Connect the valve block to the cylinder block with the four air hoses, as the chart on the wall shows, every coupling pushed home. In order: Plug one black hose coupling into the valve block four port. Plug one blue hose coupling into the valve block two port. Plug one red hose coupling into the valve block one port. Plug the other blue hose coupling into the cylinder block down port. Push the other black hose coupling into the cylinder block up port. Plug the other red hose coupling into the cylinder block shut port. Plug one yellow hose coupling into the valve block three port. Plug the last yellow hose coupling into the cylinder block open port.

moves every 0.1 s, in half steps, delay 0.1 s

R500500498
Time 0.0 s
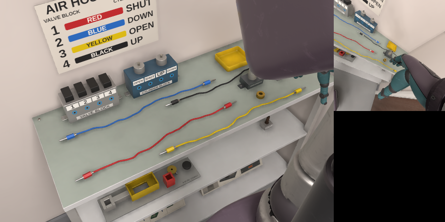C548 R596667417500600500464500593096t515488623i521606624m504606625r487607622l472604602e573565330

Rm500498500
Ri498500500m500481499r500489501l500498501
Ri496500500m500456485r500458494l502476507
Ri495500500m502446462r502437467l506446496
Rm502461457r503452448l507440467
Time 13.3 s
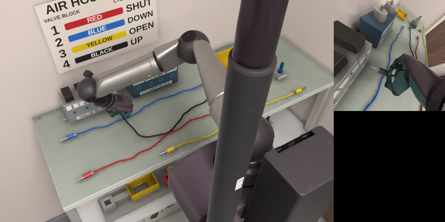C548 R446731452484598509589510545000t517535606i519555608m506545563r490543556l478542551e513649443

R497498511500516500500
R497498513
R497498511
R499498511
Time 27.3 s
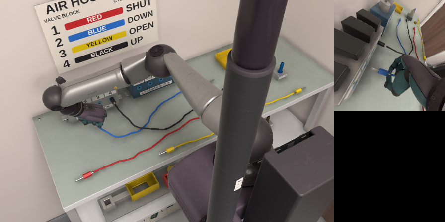C548 R423731442486598511593510535000t517535606i519554608m507544563r490543556l478542551e489652431

R499498511
R498498509
R496498509
R496498509
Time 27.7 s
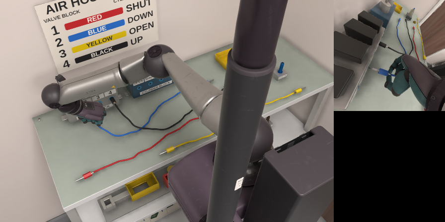C548 R422731444486598511593510534000t517535606i519554608m507544563r490543556l478542551e489652431

R496498509
R497498511
R499498511
R499498511
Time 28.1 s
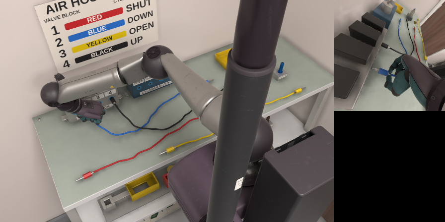C548 R421731446486598511593510534000t517535606i519554608m507544563r490543556l478542551e488652430

R498498509
hold
R499498504t502506497i501494496
R501498504t502507497i501493496
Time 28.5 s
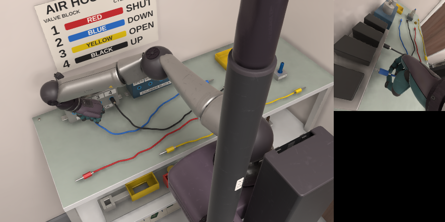C548 R421731447486598511593510534000t516535606i519554609m507544563r490543556l478542551e487653430

Rt502508496i502492495r500500499
Rt502509496i502491495m500501499
R501498504t503512494i503488493m500501500
R497498511t504519489i503482487m500500501r500499501l500499501
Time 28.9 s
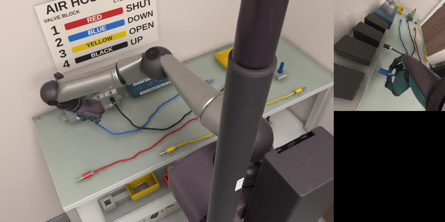C548 R421731447486598511593510534000t516535606i519554608m507545563r490543556l478542551e487653430

R493496520t505524485i505478483
R490496527m499500500
R490496527t505523485m500500499r499501499l500500499
R489494531
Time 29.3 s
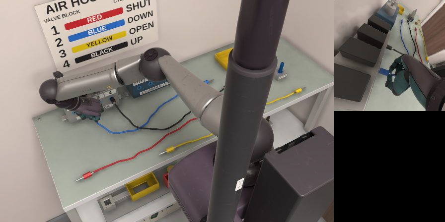C548 R419732449486598510593510534000t515537605i519554608m506545563r490543557l478541552e486653428

R488494536
R492496525
R495494520
hold
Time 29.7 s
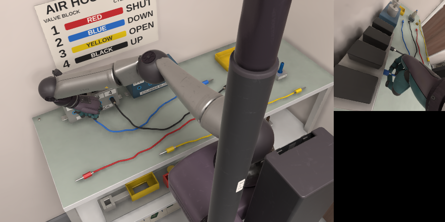C548 R418732451486598510593510534000t515537606i519555608m507545563r489543556l478541551e484654427

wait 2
R500496508
R506496501
R508496498t505516490i504484488m500500502r500499502l501500501
Rt503503497i501498496m500498507r500499503l501498505
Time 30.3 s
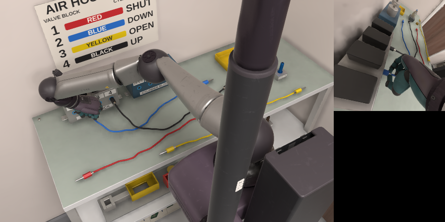C548 R418732451485598511593510534000t516537606i519554608m507545563r490543556l478541551e485653428

Rt502494501i499509499m500499507r500498508l501497506
Rt502492503i499511500l500499506
Rt502492503i499510501m500500502l500500504
Rt502495501i500503501m499500504r500499503
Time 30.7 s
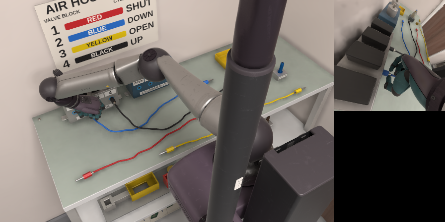C548 R419731451485598511593510534010t517529608i518565608m507543570r490541564l478539558e486653429

Rt501498499r500500502
Rt500501499i500499500r500500501l501500501
Rt499502499m500500501
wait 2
R505482488500490500500
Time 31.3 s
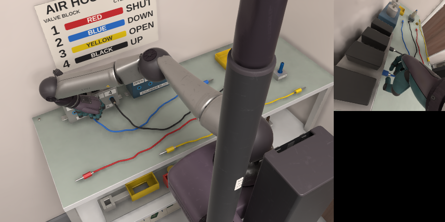C548 R419731451486598511593510534011t517529607i518565608m506543574r490541566l479539560e486653428

R508470475502480500500
R513466462502468500500
R515476453504460499500
R515484451504456499500
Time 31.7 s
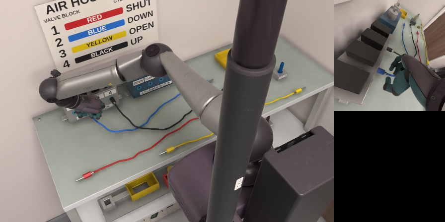C548 R420727447484598510588509546010t517529607i518565608m506543574r490541566l479539560e489648431

R514490449504454499500
R514494449502454500500e524484515
R514496449502454500500
R515496451502454500500
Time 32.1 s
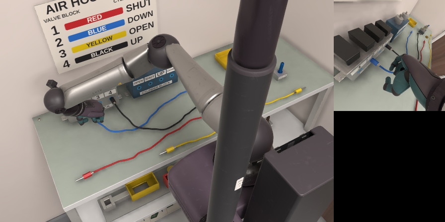C548 R422726438482598508572508569010t517529607i518565608m506543574r490541566l479539560e494644434

R514498449504454501500
R516498449504454501500
R516500449502454501500
R514500449502454501500
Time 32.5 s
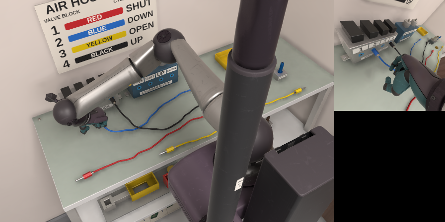C548 R424726429481598505551506586010t517529607i518565608m506543574r490541566l479539560e497640435

R514500449502454501500
R514500449502454501500
R514500449502454501500e516488506
R514500449502452501500e516490506
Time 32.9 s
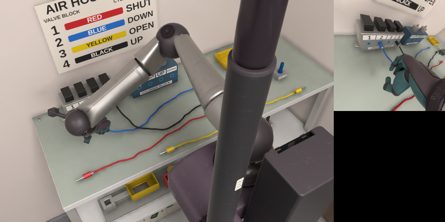C548 R426726420479598501525505597010t517529607i518565608m506543574r490541566l479539560e499636436

R514500449502454501500e516490506
R515500451503454503500e513488503
R514500449503454503500e516488506
R514500449503454503500
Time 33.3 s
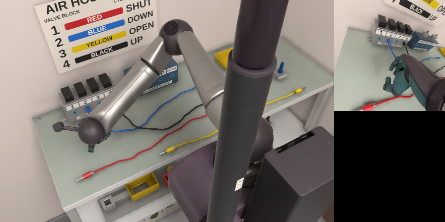C548 R428726412479598497497503600010t517529607i518565608m506543574r490541566l479539560e502635437

R514500449501454504500
R513500452501454504500
R515500451501454504500
R514500447501454504500
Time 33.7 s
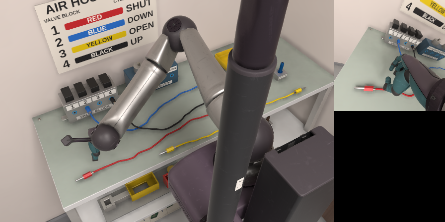C548 R430727403478597492470501595010t517529607i518565608m506543574r490541566l479539560e504632437

R514500447500458502500e511496503
R511500462500470502500
hold
hold
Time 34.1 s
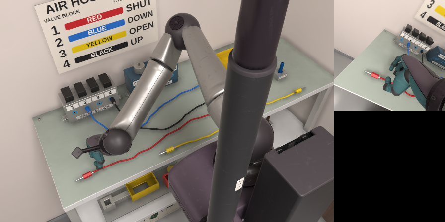C548 R432727395480597488449500586010t517529607i518565608m506543574r490541566l479539560e506632438

R502498500
hold
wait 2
R491522496
R479546491
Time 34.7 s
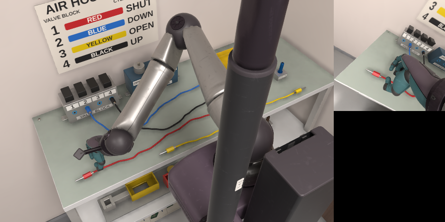C548 R431727395479597487448500585010t517529607i518565608m506543574r490541566l479539560e505632438

R477564489
R481566490e465558492
R493558496e476552494
R500548498e484544496
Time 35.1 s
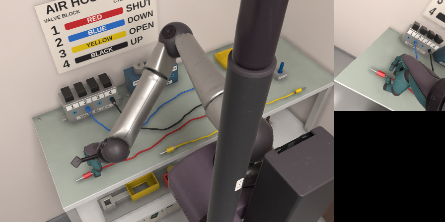C548 R427737393480597487448500585010t517529607i518565608m506543574r490541566l479539560e499641437

R502528500
hold
R501502498
Rt500504500i500495500
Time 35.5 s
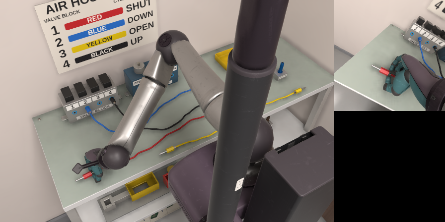C548 R427742393479597487448500585010t517529606i518565608m506543574r490541566l479539560e498644436

hold
Ri500495500
Rt500503500i500495500
Ri500495500
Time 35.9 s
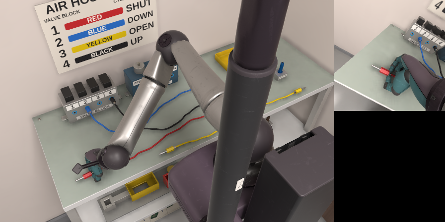C548 R427742393479597487448500585004t517533606i518560608m506543574r490541566l479539560e498644436

Rt500503500i501495500
Rt500500499i500498499
Rt501503498i501496497m500500498r500500498l500500498
Rt501506496i501493495m500500497r500500497
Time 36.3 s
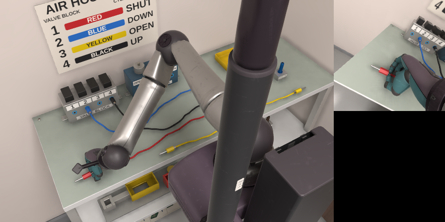C548 R427742393479597487448500585001t517534605i519556607m506543573r490541565l479539559e498644436

Rt501507497m500500497l501500497
Rt501505498i501495498m500500497r500500497
Rt500502500i500497500m500500497r500500497l501501497
Rm500500497
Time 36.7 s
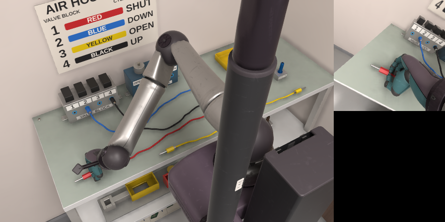C548 R427743393479597487448500585000t518535605i519555607m506543569r490540562l479539556e498644436

Rt500503499m500500497r500500497l500500498
Rt501505498i501495498m500500497l500500498
Rt501506498i501494498m500500497r500501497l500500498
R502498500i501495498l500501498
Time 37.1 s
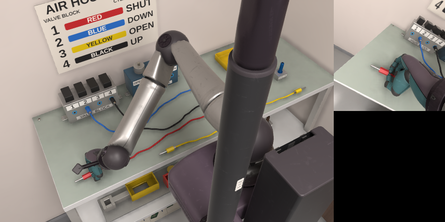C548 R427742393479597487448500585000t518535606i519555607m506543565r490541559l479540553e498644436

R502484501500508500500i501494497m500501498r500501498
R501470504500516500500t501508497i502493497r500501498l500501499
R499460511501528498500t500505498i501495498l500501499
R497460519501538498500t500504498i500496498m500501499r500502499
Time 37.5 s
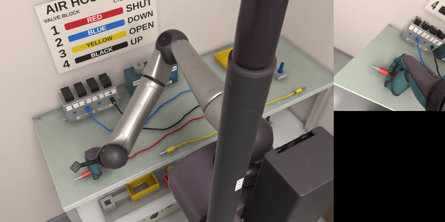C548 R427739394479597489455500589000t518535606i520555608m506544563r490542556l478541551e497642436

R493462529501544498500m500501500r500501500e485496491
R492468533500548498500
R493474537499548496500
R491480539499548496500
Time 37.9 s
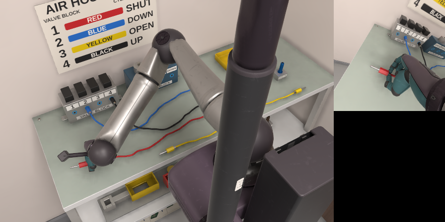C548 R425733400478597495481501598000t517535606i519555608m506545563r490543556l478542551e495642434

R490484542499548496500
R488486542500548498500
R488488542500546498500e488516495
R488490542500546498500
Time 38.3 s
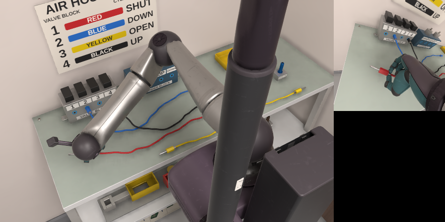C548 R423731407479598500510502600000t517535606i519555608m506545563r490543556l478542551e492643433

R490492544498548499500
R488492544498548499500
R488492544498548499500
R486492543500546498500
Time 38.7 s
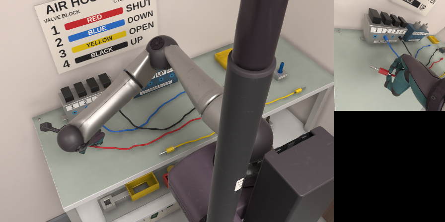C548 R421730415481598504538503593000t517535606i519555608m506545563r490543556l478542551e490646432

R486494545499546496500
R486496545498546499500
R486498543498548499500
R486500543498548500500e478528485
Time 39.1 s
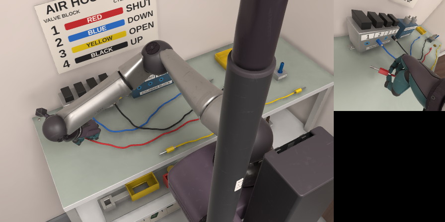C548 R418729423484598508562504578000t517535606i519555608m506545563r490543556l478542551e487648429

R486502543498548499500
R486506543498546499500e471518476
R483508541498544500500e466510471
R482510537498540500500e468506469
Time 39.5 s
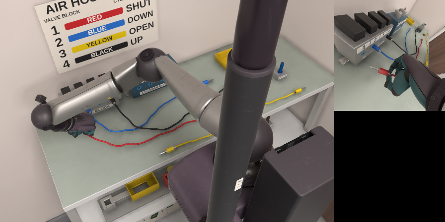C548 R415730431488599511581504558000t517535606i519555608m506545563r490543556l478542551e482652425

R488508526498528500500e473510476
hold
hold
hold
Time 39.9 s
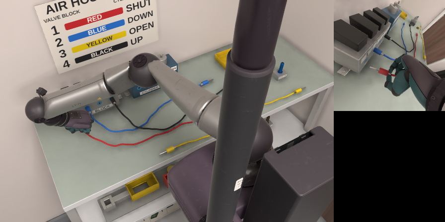C548 R413732434489599511588504547000t517535606i519555608m506545563r490543556l478542551e479653423

hold
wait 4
R502498501500504502500
R501498506502512501500
R500498510502520501500
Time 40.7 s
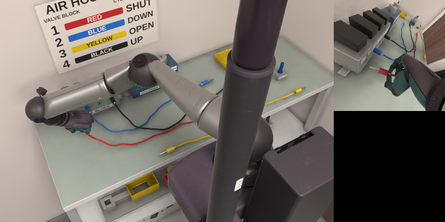C548 R413732435489599512589505545000t517535606i519555608m506545563r490543556l478542551e479653422

R499498511502520501500
R497496511500514502500
R497496511
R499496511
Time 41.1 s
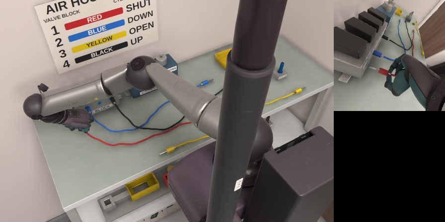C548 R412731437489598513593505537000t517535606i519555608m506545563r490543556l478542551e477654421

R498498509
R498498509
R496498509
R496498509
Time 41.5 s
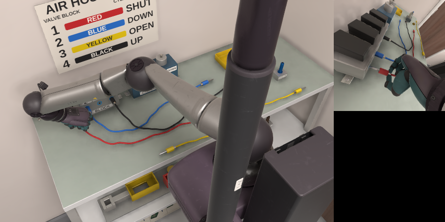C548 R411731439489598513593505537000t517535606i519555608m506545563r490543556l478542551e476654420

R496498509
R496498509
R499498511
R498498509
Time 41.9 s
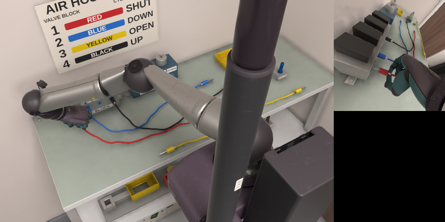C548 R410731440489599513593505537000t517535606i519555608m506545563r490543556l478542551e476655419

R498498509
Rt501505498i501495498l501500501
Rt502506498i501494497
Rt502507497i501493496
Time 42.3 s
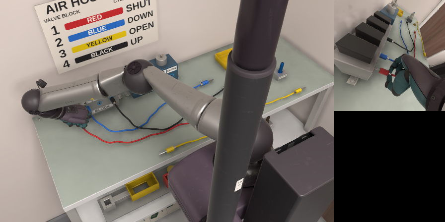C548 R410731441489599513593505537000t516535606i519555608m506545563r490543556l478542551e475655418

Rt502508497i501492496
Rt502509496i502491495l500500499
R499498506t503513493i503487492l500499500
R496498516t504520487i504480486
R491496523t505523485i505478484l500501500
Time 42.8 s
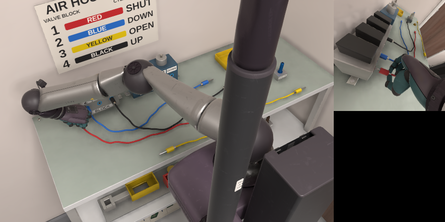C548 R410732441489599513593505537000t516537606i519555608m506545563r490543556l478541551e475655418

R490496527l500501500
R490494527
R488494534t505522485i505478483
R489496531m500500499
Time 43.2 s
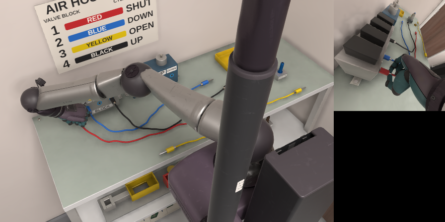C548 R408731444489599513593505537000t516537605i519555608m506545563r490543556l478542551e473657415

R493496522
hold
hold
hold
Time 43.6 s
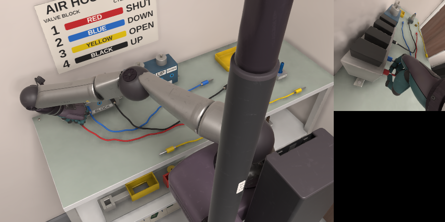C548 R407732445489599513593505537000t516538605i519555608m506545562r490543556l478542551e472657414

R502494510
R506496501
R508496500t504516491i504484489m500499503r500499502l501499501
Rt503503497i501498496m500498507r500497504l501498505
